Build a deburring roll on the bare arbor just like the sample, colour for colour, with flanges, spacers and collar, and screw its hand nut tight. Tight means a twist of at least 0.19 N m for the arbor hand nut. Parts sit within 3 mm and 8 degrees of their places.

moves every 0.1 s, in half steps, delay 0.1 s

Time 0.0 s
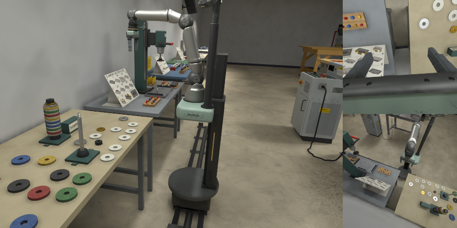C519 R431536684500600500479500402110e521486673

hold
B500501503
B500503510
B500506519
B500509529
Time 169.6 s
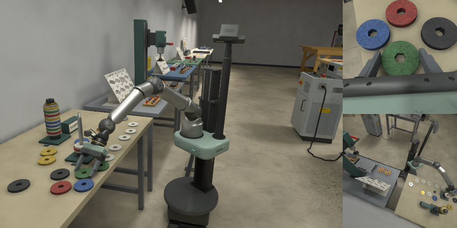C519 R408649470469568433409500542075e476574575

R500486500500500500490
R500472500
R501452503
R504436506500498500500
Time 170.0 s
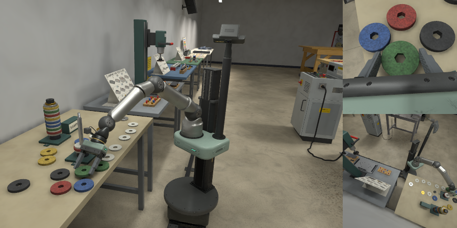C519 R408645470469568433409500542075e477572575

R506418513500494500500
R508410518500490500500
R510406525500488500500
R510406530501486498500
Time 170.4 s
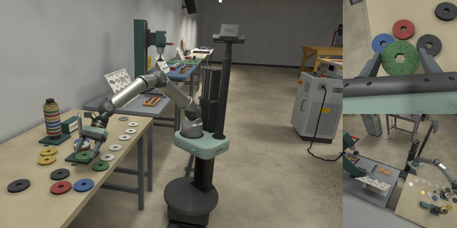C519 R409626473473568432407500537075e481565579

R508408535501486498500e503470542
R507412542500486500500
R503416546500484500500
R499418551500484500500
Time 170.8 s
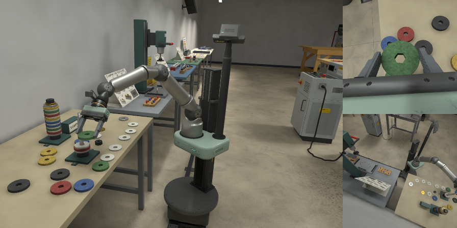C519 R411606482480568429404500527075e483557589

R490424558500486500500
R484432564500486500500
R467444569501486498500
R452460567501488498500
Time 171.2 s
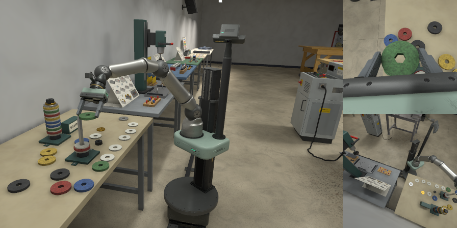C519 R408590495488568428401500516075e483553597

R445482558500490500500
R446498545500492500500
R455512528
R470516516
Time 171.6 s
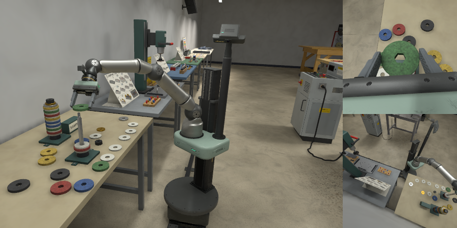C519 R396587507494569428400500509075e475559600

R486510508
hold
hold
hold
R500506494500498500500
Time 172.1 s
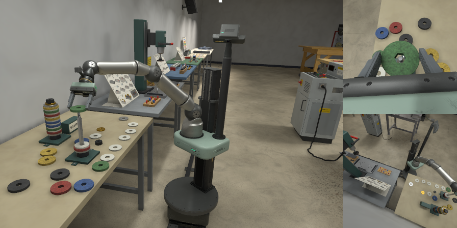C519 R394588508494569428400500509075e472561600

R500514489
R499518491
R501516498
R500522500
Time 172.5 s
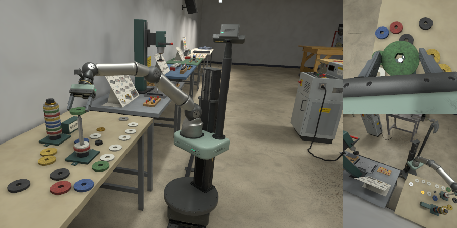C519 R394591507494569428400500508075e471563600

R500532500
R500544500
R499556502
R499572502e489506517
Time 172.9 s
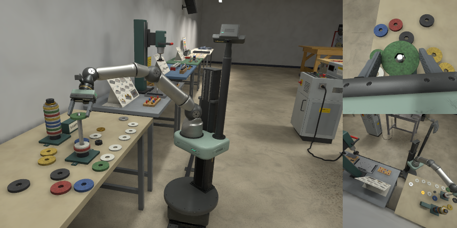C519 R394598507494569427400500508075e471562601

R500588500
R500592500
R501590498
R500578500
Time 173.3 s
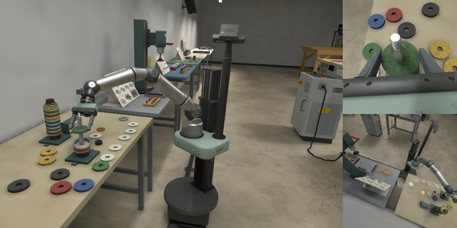C519 R394616507494569427400500508075e468564604

R500560500
R500542500
R500524500
R500510500
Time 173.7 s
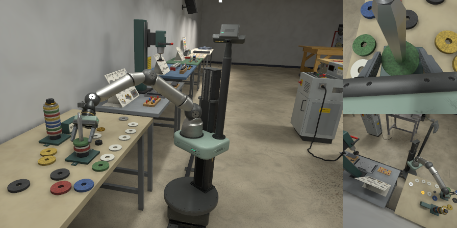C519 R394631507494569427400500508075e465568604

hold
hold
R500500500500500500514
hold
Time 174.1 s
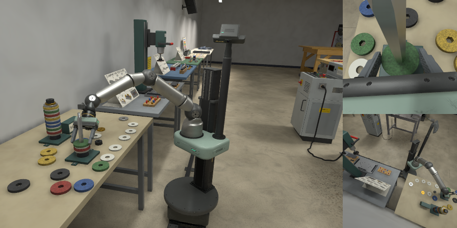C519 R394632507494568427400500508075e465568605

hold
hold
R501500503
R501498515
R500494532
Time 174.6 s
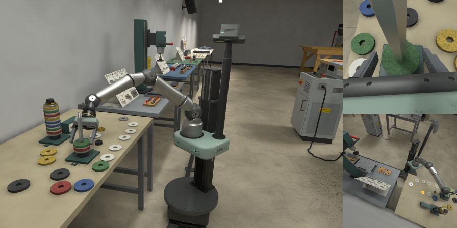C519 R394632508494569427400500508089e465568605

R501494552500506500500
R502498572500510500500
R502500589500516500500
R500502601500520500500
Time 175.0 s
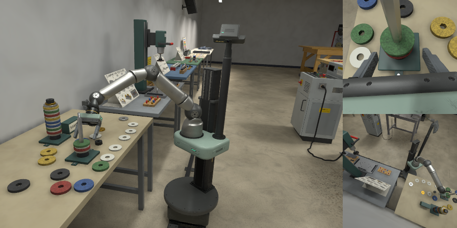C519 R394631521490568428401500514089e468562612

R501504603500522500500e532464566
R498508604500524500500
R498510604500524500500
R499510603500524500500
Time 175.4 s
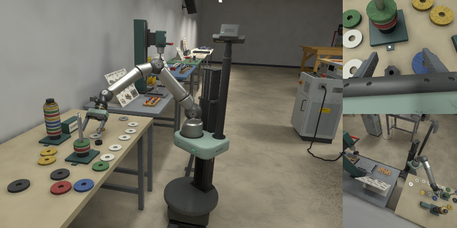C519 R394632544477568430405500531089e475554627

R499514603500522500500
R498516598501520498500
R498522583501516498500
R500522560500510500500
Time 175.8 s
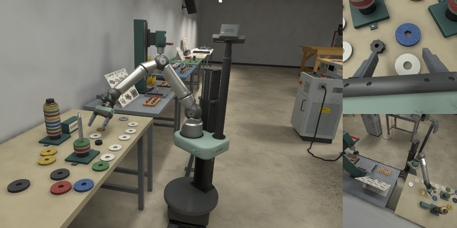C519 R393635566466568435412500547089e483549637

R498514532
R499506508
R500502500
hold
